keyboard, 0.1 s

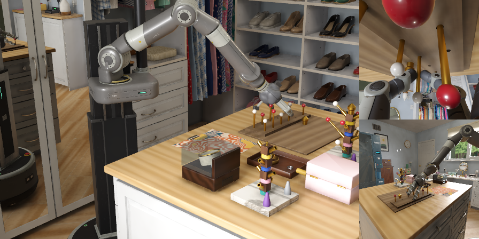R 488 754 2167, 69 71 17, -23 0 97, 5, tips 0 -16 176, 30 121 160, 0 12 179, -30 125 157. Base. Camera 823, -1 34 94, 100 2 0

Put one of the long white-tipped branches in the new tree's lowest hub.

> a1 r8 x5 thumb 0 1 0 index 0 -4 3 middle 0 -1 0
